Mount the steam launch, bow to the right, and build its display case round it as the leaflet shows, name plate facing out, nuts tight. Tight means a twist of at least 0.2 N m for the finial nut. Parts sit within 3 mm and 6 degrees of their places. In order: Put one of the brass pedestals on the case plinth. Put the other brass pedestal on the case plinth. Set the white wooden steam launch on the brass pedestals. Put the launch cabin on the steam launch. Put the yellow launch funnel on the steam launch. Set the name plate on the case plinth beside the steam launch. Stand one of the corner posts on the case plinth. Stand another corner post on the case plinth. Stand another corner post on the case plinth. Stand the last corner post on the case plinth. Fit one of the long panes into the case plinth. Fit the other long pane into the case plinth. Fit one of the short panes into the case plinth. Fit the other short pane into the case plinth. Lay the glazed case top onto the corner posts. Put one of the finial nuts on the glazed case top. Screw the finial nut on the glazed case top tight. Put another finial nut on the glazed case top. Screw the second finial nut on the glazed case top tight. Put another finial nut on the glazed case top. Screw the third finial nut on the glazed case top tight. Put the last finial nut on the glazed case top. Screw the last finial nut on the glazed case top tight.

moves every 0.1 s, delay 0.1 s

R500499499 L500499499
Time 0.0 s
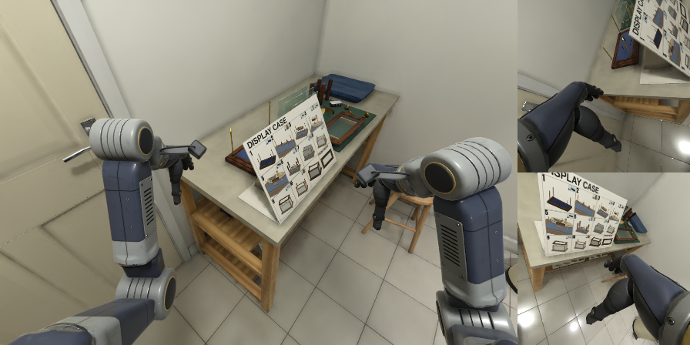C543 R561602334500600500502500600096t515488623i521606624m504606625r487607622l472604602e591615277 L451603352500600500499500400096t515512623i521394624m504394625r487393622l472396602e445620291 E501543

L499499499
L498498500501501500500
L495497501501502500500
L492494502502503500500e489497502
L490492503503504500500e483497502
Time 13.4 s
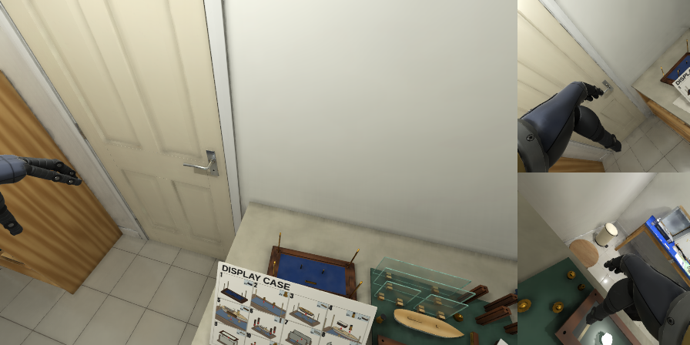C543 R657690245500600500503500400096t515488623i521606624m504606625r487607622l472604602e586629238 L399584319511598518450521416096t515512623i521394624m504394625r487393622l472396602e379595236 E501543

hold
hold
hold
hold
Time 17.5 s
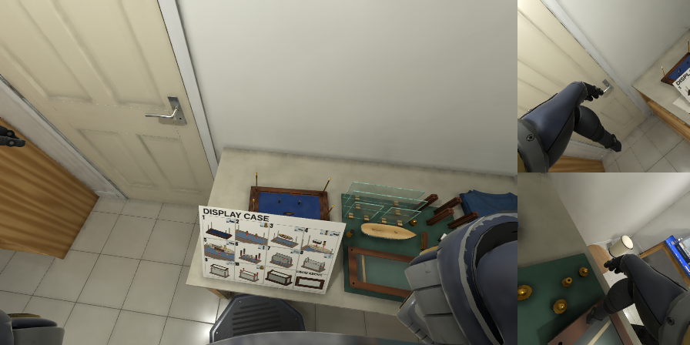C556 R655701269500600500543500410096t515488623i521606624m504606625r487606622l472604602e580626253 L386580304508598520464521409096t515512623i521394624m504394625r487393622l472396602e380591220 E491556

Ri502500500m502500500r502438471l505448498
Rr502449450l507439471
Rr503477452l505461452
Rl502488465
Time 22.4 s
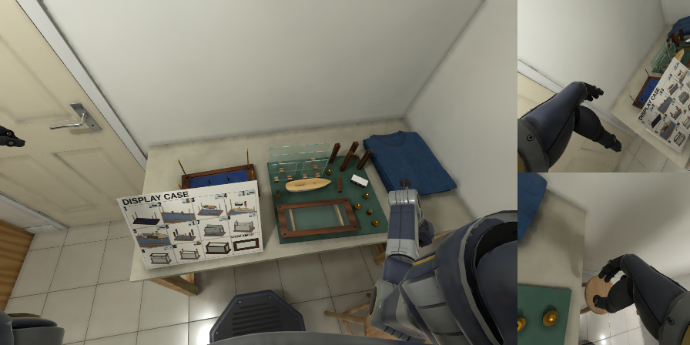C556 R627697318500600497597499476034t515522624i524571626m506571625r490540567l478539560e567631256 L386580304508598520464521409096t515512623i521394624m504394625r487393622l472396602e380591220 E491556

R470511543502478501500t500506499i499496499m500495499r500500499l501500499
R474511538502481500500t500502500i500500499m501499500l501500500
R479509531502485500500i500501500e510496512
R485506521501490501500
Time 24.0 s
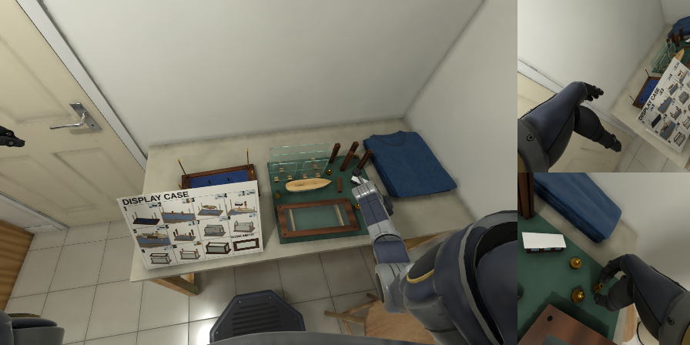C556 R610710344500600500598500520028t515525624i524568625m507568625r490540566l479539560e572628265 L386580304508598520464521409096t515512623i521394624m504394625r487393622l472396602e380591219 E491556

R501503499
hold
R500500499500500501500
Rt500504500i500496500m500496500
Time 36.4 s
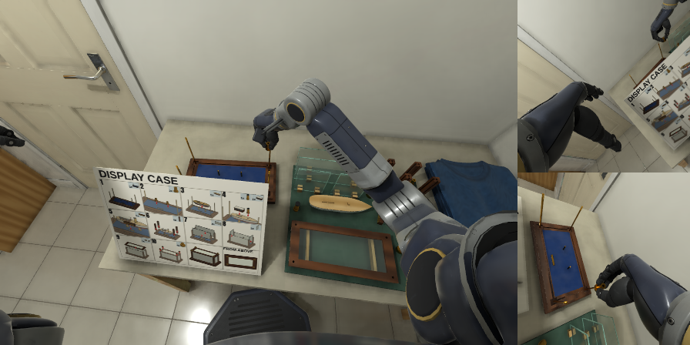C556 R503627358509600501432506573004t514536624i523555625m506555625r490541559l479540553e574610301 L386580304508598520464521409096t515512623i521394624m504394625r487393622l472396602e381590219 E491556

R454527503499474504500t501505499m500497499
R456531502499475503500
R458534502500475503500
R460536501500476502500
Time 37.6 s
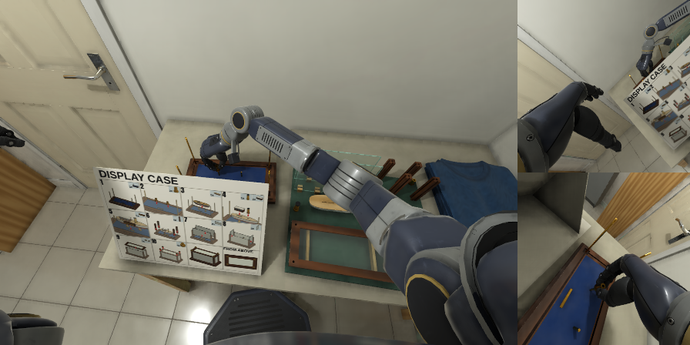C556 R464657360502600502400502506004t515536624i523555625m506555625r490541559l479540553e549606311 L386580303508598520464521409096t515512623i521394624m504394625r487393622l472396602e381591219 E491556

hold
hold
R502498500
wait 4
R501500498
R501501498499500501500
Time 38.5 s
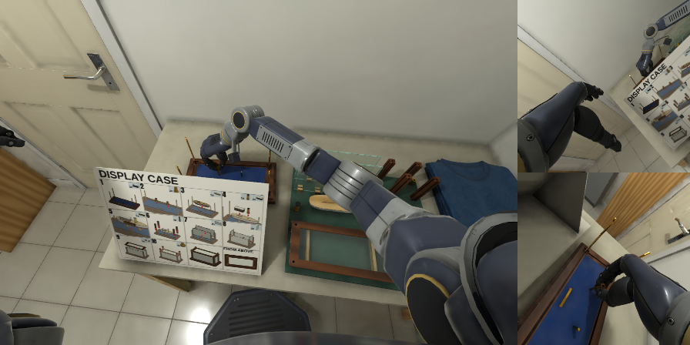C556 R464657360502600502400501506004t515536624i523555625m506555625r490541559l479540553e549605311 L386580303508598520464521409096t515512623i521394624m504394625r487393622l472396602e381591219 E491556

hold
R501502499499500502500
R501503498
R502502498
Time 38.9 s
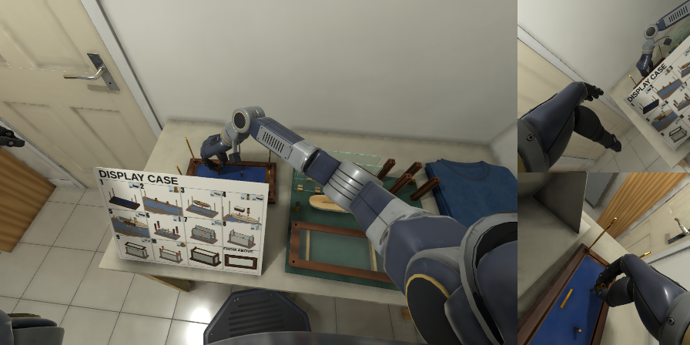C556 R464657360500600501400500506004t515536624i523555625m506555625r490541559l479540553e549606310 L386580303508598520464521409096t515512623i521394624m504394625r487393622l472396602e381591219 E491556

R501502499500499501500
R501503499
R501503499500500500500
hold
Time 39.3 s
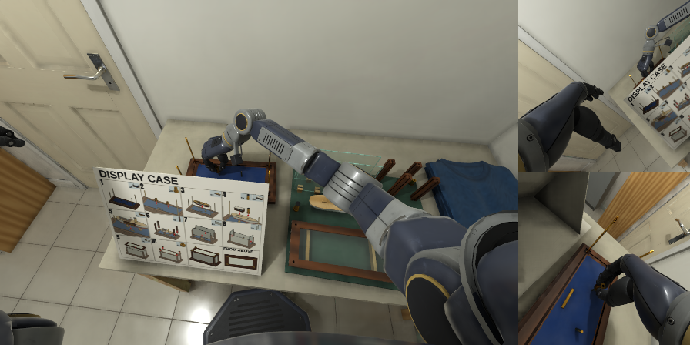C556 R464659359499600501400499505004t515536624i523555625m506555625r490541559l479540553e549607310 L386580303508598520464521409096t515512623i521394624m504394625r487393622l472396602e381591219 E491556

R501500499
R501500499
hold
hold
hold
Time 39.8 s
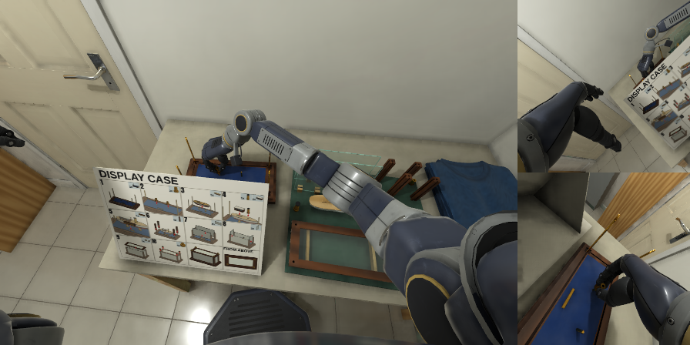C556 R464660359499600501400499505004t515536624i523555625m506555625r490541559l479540553e549607310 L386580303508598520464521409096t515512623i521394624m504394625r487393622l472396602e381591219 E491556

R501502499e501497502
R501504499
R502507499
R501509499
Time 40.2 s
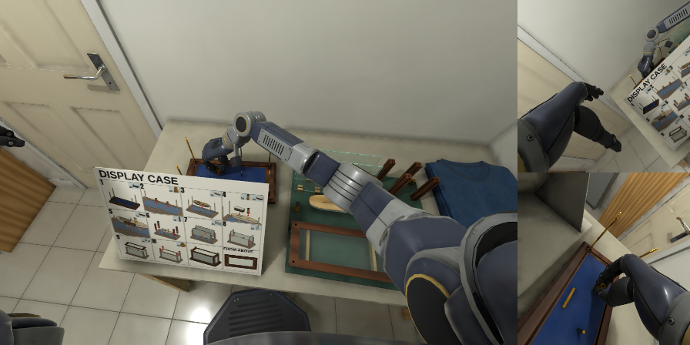C556 R464661360499600501400499506004t515536624i523555625m506555625r490541559l479540553e549606310 L386580303508598520464521409096t515512623i521394624m504394625r487393622l472396602e381591219 E491556

R501508499
R501507499
R501504499
R501502499
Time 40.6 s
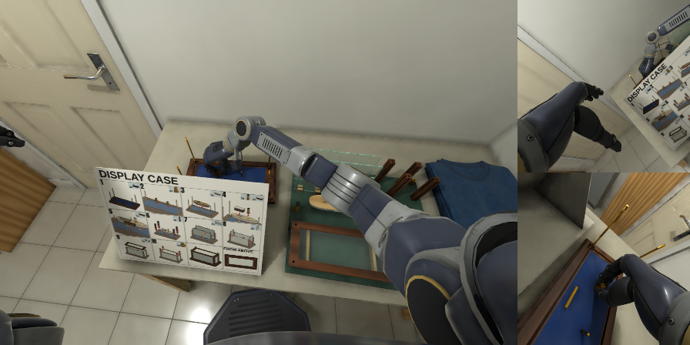C556 R464665359499600500400499505004t515536624i523555625m506555625r490541559l479540553e548607309 L386580303508598520464521409096t515512623i521394624m504394625r487393622l472396602e381591219 E491556

hold
Rt500504499i500498500m500498500
Rt500501500i500499500m500499500
Rt500499500i500501500m500501500
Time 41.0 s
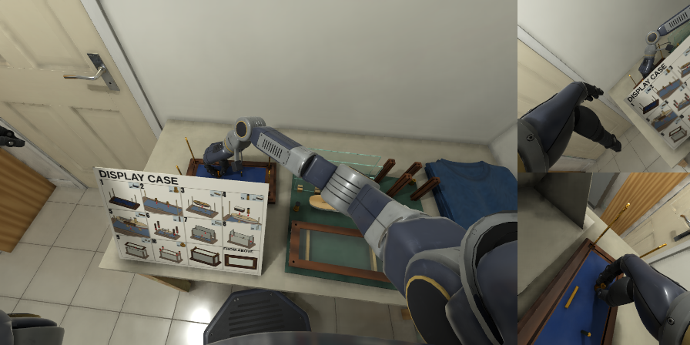C556 R464666359499600501400499505004t515536624i524555626m506555626r490541559l479540553e548607309 L386580303508598520464521409096t515512623i521394624m504394625r487393622l472396602e381591219 E491556

Rt500498500i500502500m500502500
Rt500497500i500504500m500504500
Rt500496500i500505500m500505500
Rt500495500i500508500m500508500r500500502l500500502
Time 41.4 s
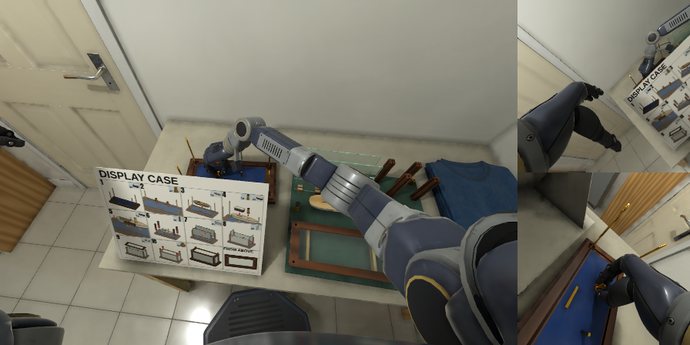C556 R464666359499600501400499505010t515533624i524558626m506558626r490541559l479540553e548607309 L386580304508598520464521409096t515512623i521394624m504394625r487393622l472396602e381591219 E491556

Rr500499505
Ri500504500
Rr500499504l500500502
hold
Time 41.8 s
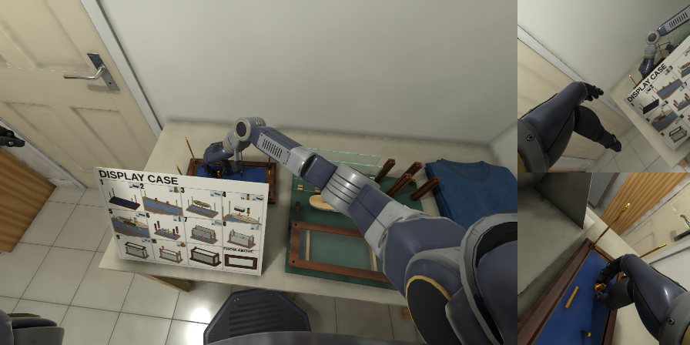C556 R464666359499600501400499505021t515529624i524565626m506565626r490540564l478540555e548607309 L386580304508598520464521409096t515512623i521394624m504394625r487393622l472396602e381591219 E491556

R501497499r500500502l500500502
R502493499l500500502
R505484498
R510476497500501500500l501499502
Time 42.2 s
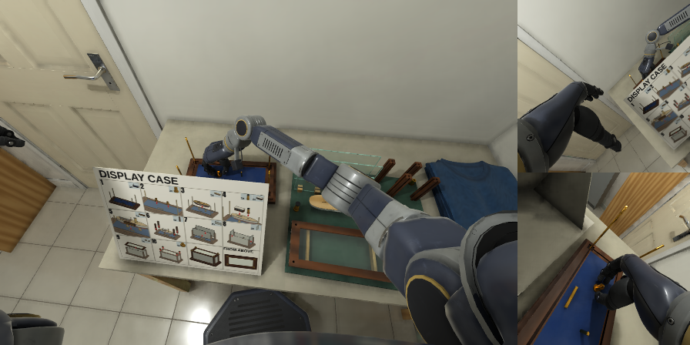C556 R465663359499600501400499505022t515529624i524565626m506566626r490540566l478540558e548607309 L386580303508598520464521409096t515512623i521394624m504394625r487393622l472396602e381591219 E491556

R520469495500503500500
R530465492500504500500
R540465491500505501500
R548467491499506501500t500497500i500502500m500502500e536505487
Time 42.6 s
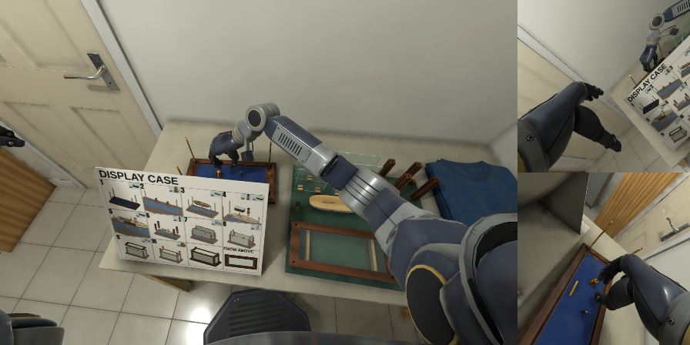C556 R472651358499600501400499509022t515529624i524565626m506566626r490540566l479539560e558608308 L386580303508598520464521409096t515512623i521394624m504394625r487393622l472396602e381591219 E491556

R552470493499507501500e536504485
R554474495499507501500i500503500m500502500e532505482
R557478497499508501500e529505479
R558482499499509501500e526505478
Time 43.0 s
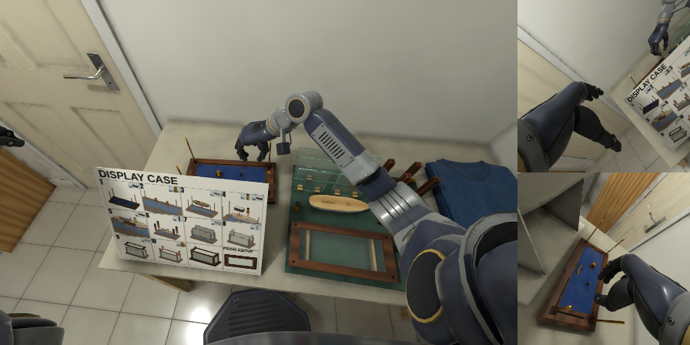C556 R497637355496600501402496521027t514526624i524568626m506568626r490540566l479539560e573611300 L386580304508598520464521409096t515512623i521394624m504394625r487393622l472396602e381591219 E491556

R559485501499510501500e523504477
R560488502499510502500e521504478
R561491503499510502500e519503479
R561492504499511501500e516501481
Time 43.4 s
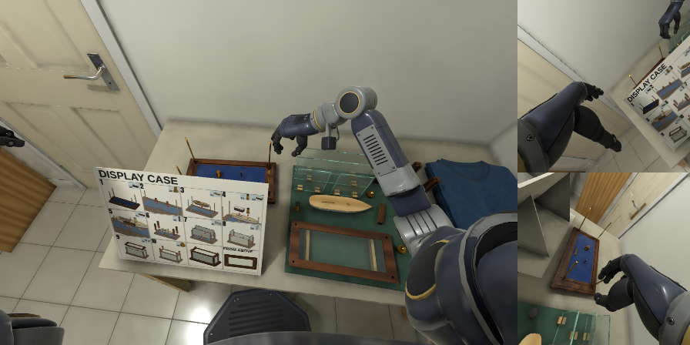C556 R520631356494600502406494534028t514526624i524568626m506568626r490540566l479539560e584614289 L386580304508598520464521409096t515512623i521394624m504394625r487393622l472396602e381591219 E491556

R560494505499512501500e514499483
R560496506500511500500e514498485
R560496506500511500500e514496488
R559497506500512500500e513495490
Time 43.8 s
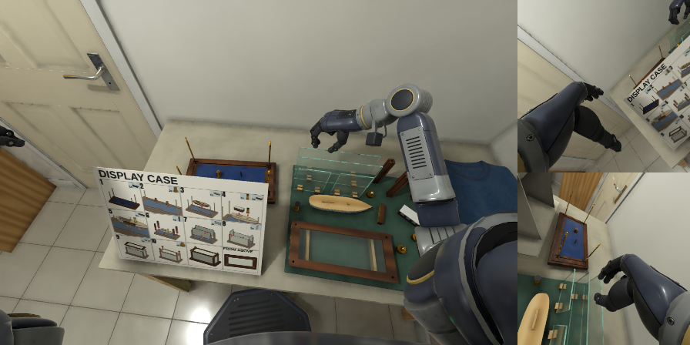C556 R550628359493600502415492552028t514526624i524568626m506568626r490540566l479539560e591614281 L386580304508598520464521409096t515512623i521394624m504394625r487393622l472396602e380591219 E491556

R560498505499512499500e512494491
R560499504499512499500e512492493
R560501504500512499500e513491494
R559502504500512498500e513490496
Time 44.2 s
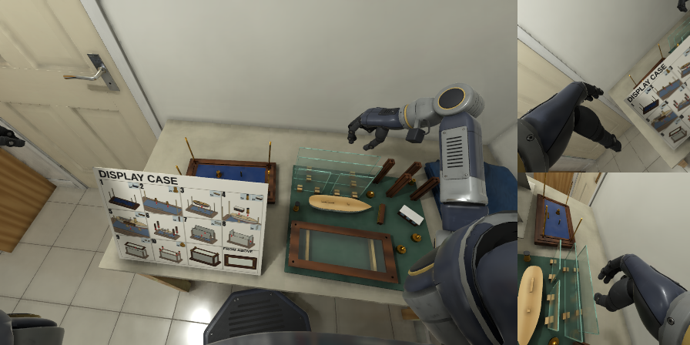C556 R576628361493600503426493567028t514526624i524568626m506568626r490540566l479539560e596612277 L386580304508598520464521409096t515512623i521394624m504394625r487393622l472396602e380591219 E491556

R559503503499511498500e513489498
R559504501499511498500e512488499
R559507498499511497500e511489498
R558510496499511497500e511489498
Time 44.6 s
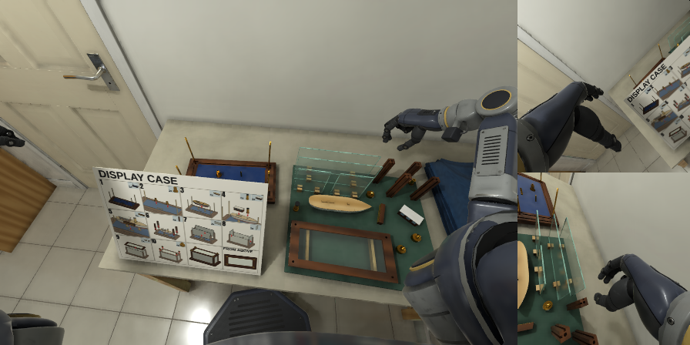C556 R603630363496600502439496579028t514526624i524568626m506568626r490540566l479539560e602607275 L386580304508598520464521409096t515512623i521394624m504394625r487393622l472396602e380591219 E491556

R555514493499510498500
R550518489499509498500
R542523487499507498500
R532527486499505498500
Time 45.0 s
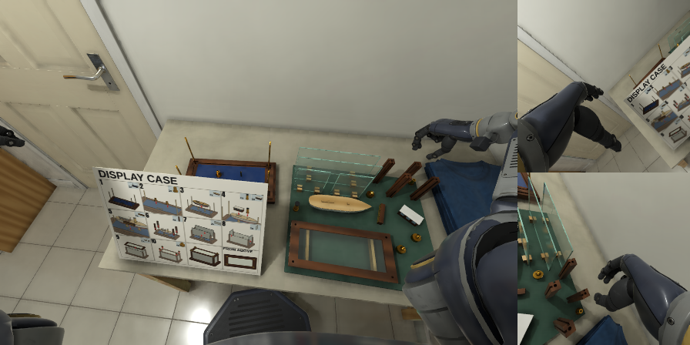C556 R624636360499600501450499587028t514526624i524568626m506568626r490540566l479539560e606603274 L386580304508598520464521409096t515512623i521394624m504394625r487393622l472396602e380591219 E491556

R519528489500503499500
R509529493500502499500
R504529496
R501527498
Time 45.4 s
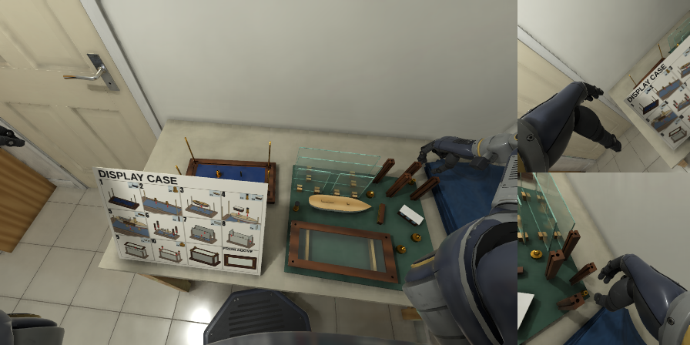C556 R634649356500600500455500589028t514526624i524568626m506568626r490540566l479539560e605604273 L386580304508598520464521409096t515512623i521394624m504394625r487393622l472396602e380591219 E491556

R499525499
R499523499
R500516499
R500509499
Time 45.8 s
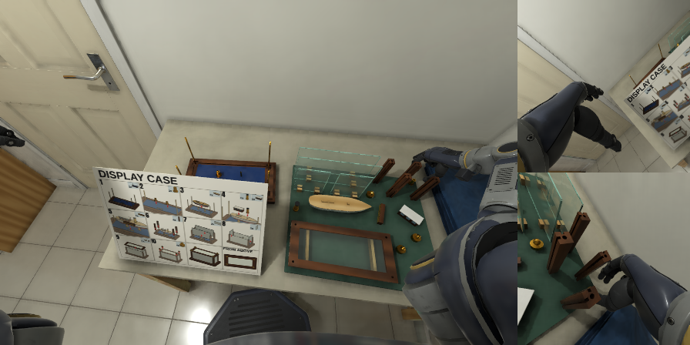C556 R635661355500600499455501589028t514526624i524568626m506568626r490540566l479539560e603607274 L386580304508598520464521409096t515512623i521394624m504394625r487393622l472396602e380591219 E491556

R500504499
hold
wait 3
R499499499
hold
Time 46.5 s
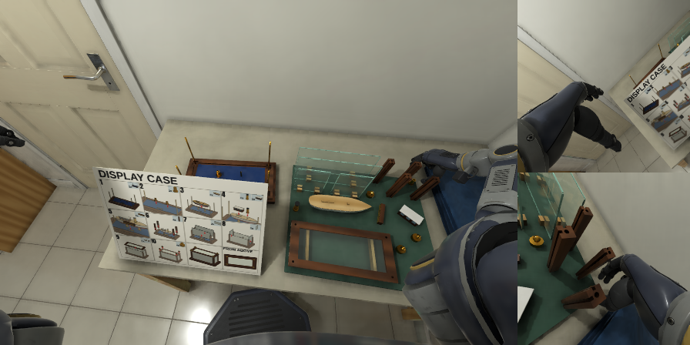C556 R635663355501600500455501589028t514526624i524568626m506568626r490540566l479539560e602607274 L386580304508598520464521409096t515512623i521394624m504394625r487393622l472396602e380591219 E491556

R499499499
hold
hold
R500503499e502498499
R500507499
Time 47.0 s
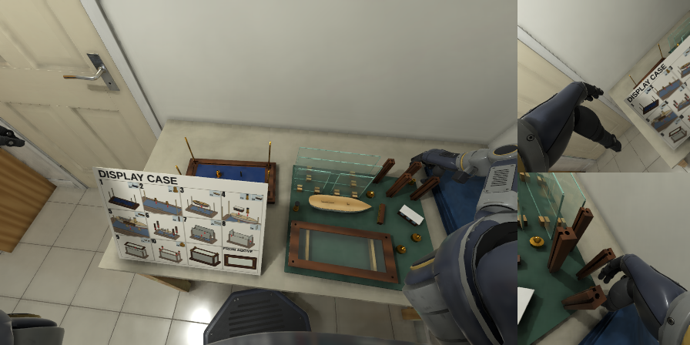C556 R634663355501600500455501589028t514526624i524568626m506568626r490540566l479539560e602607274 L386580304508598520464521409096t515512623i521394624m504394625r487393622l472396602e380591219 E491556

R501510498501500501500
R500513498
R500512499
R500509499500501500500
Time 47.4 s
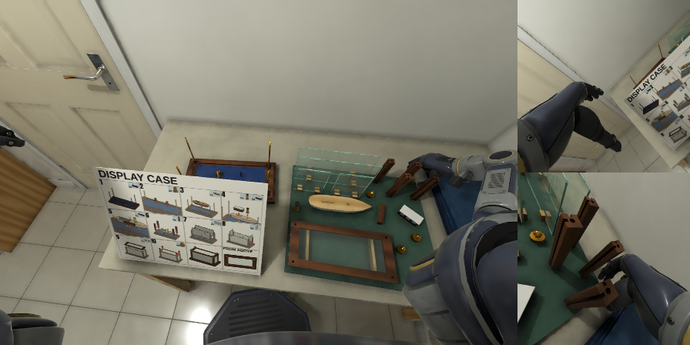C556 R634668355500600500455500589028t514526624i524568626m506568626r490540566l479539560e602607274 L386580304508598520464521409096t515512623i521394624m504394625r487393622l472396602e380591219 E491556

R500506499
R500504499
hold
hold
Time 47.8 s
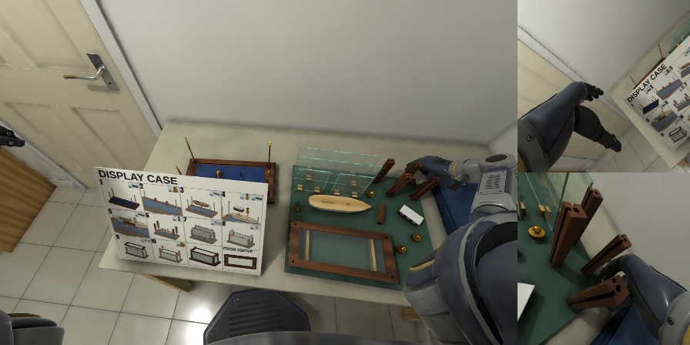C556 R635671355500600500456500590028t514526624i524568626m506568626r490540566l479539560e601607275 L386580304508598520464521409096t515512623i521394624m504394625r487393622l472396602e380591219 E491556

Rt501505500i500495500m500495500
Rt501506500i500494500m500494500
Rt500506500i500494500m500494500
Rt500504500i500494500m500494499
Rt500504500i500494500m500494500
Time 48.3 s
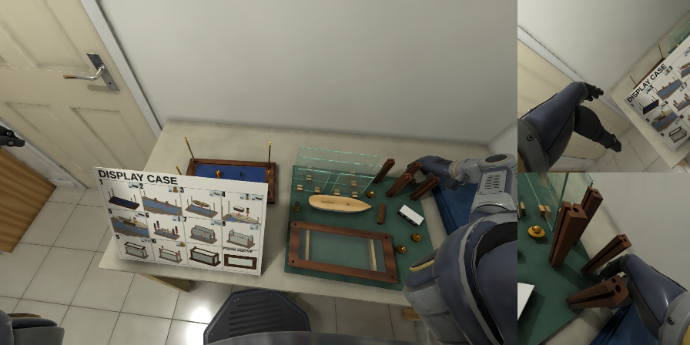C556 R635671355500600500456500590016t515531624i524563626m506562626r490540566l479539560e601607275 L386580304508598520464521409096t515512623i521394624m504394625r487393622l472396602e380591219 E491556

Rt500504500i500494500m500494500
Rt500505500i500494500m500494500
Rt500500499i500494500m500499500
Rt500503499i500498499m500498499
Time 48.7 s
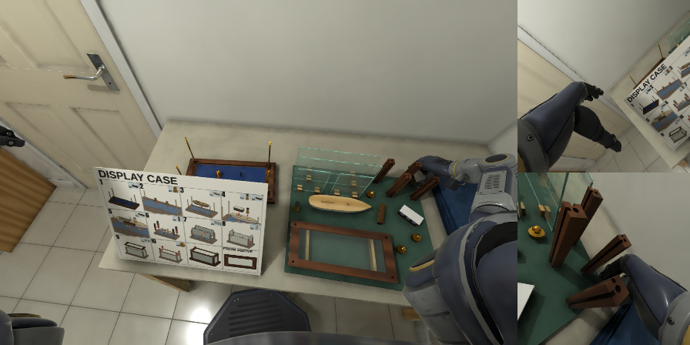C556 R635671355500600500456500590006t515535625i524556626m506556626r490540566l479539560e601607275 L386580304508598520464521409096t515512623i521394624m504394625r487393622l472396602e380591219 E491556

Rt500507497i499498498m500496497r500500498l500500498
Rt500506498i499500499m500497498r500500497
R500499499t500506499l500500497
R500497499i500498499r500500497
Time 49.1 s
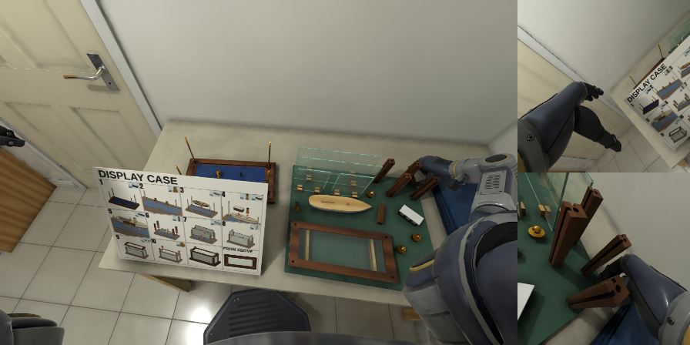C556 R635671355500600500456500590004t515535624i524555625m507555625r490540565l479539558e601607275 L386580304508598520464521409096t515512623i521394624m504394625r487393622l472396602e380591219 E491556

R500494499l500501498
R500492499
R500490499r499501499
R500488499
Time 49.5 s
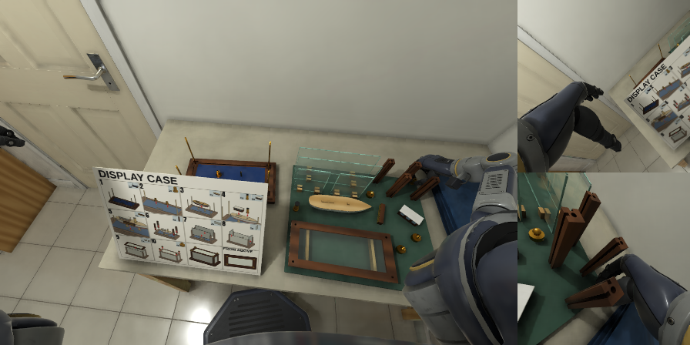C556 R635669355500600500456500590004t515536624i524555625m507555625r491540562l479540555e602607275 L386580304508598520464521409096t515512623i521394624m504394625r487393622l472396602e380591219 E491556

R500490499
R500493499
R500496499m500497499r500501499l500500499
hold
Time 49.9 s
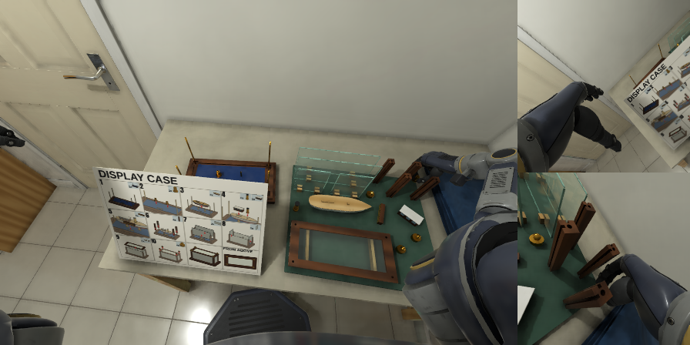C556 R635665355500600500456500590004t515536624i524555625m507555625r490541561l478540555e602607274 L386580304508598520464521409096t515512623i521394624m504394625r487393622l472396602e380591219 E491556

hold
R500493499t500505498i499497499
R499486499r500500499
R500476499t500506498
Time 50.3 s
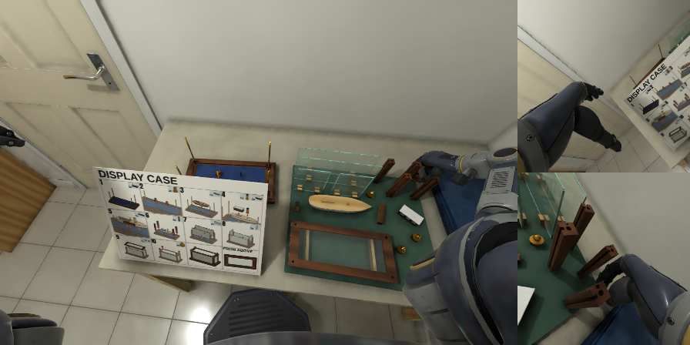C556 R635665355500600500456500590004t515536624i524555625m507555626r490541560l478540554e602607273 L386580304508598520464521409096t515512623i521394624m504394625r487393622l472396602e380591219 E491556

R500467499m499496499
R498461500500499500500
R494458502500498500500e509490498
R486458505501496501500e508490499
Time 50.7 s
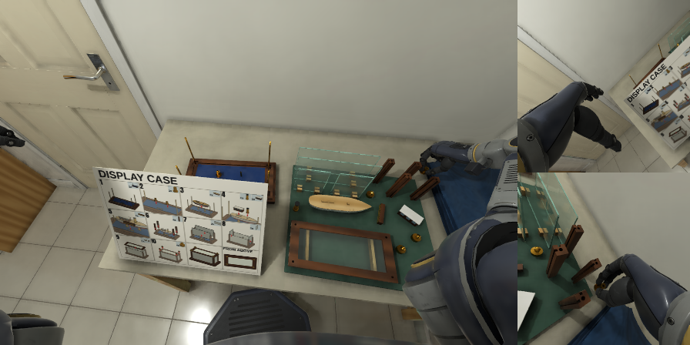C556 R634650355500600500455500589004t516536624i524555625m506555626r490541560l478540554e604606272 L386580304508598520464521409096t515512623i521394624m504394625r487393622l472396602e380591219 E491556

R477460506503494501500
R466463506504492502500
R457468505505489503500
R450474502506488503500
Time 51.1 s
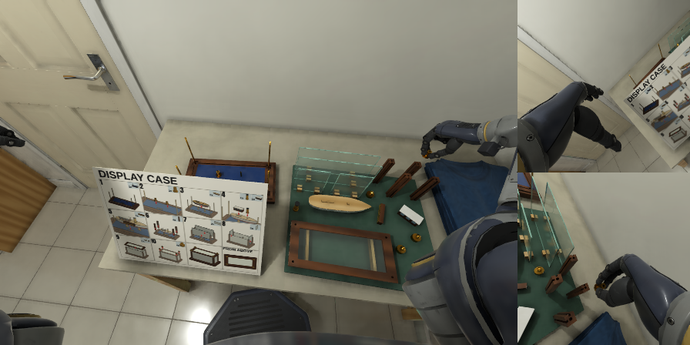C556 R624633358499600504448496585004t516536624i524555625m506555626r490541560l478540554e606604272 L386580304508598520464521409096t515512623i521394624m504394625r487393622l472396602e380591219 E491556

R446480499507487503500e490513497
R443487497506487504500e488514497
R442492496505487504500e486515498
R442496496505486503500e485514500
